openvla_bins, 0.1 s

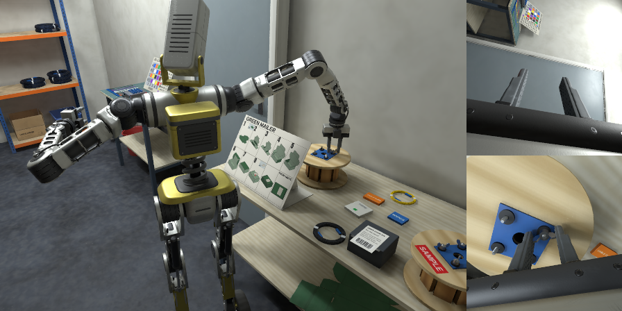R 461 -26 1513, 2 89 45, 99 4 -12, 33. L -673 -180 1466, 7 -45 89, -2 -89 -45, 50. Base. Camera 1620, -2 -89 -46

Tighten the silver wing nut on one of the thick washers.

128 128 128 128 128 128 53 128 128 128 128 128 128 116 128 128 128
